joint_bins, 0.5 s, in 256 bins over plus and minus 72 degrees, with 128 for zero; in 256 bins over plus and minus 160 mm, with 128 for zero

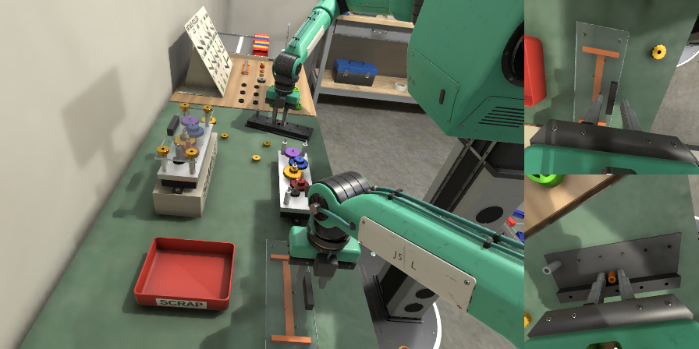R joints 74 65 -111 118 65 -63 -13, 424 -332 24, 0 0 -100, -96 28 0, 24. L joints 52 72 -85 127 61 -73 149, 382 333 58, 0 0 -100, -100 0 0, 34. Torso joints 709. Base. Camera 519 657 552, -5 -79 -62, -99 -2 10

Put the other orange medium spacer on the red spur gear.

127 128 128 128 127 129 128 79 128 128 128 128 128 128 128 80 128 128 128 128
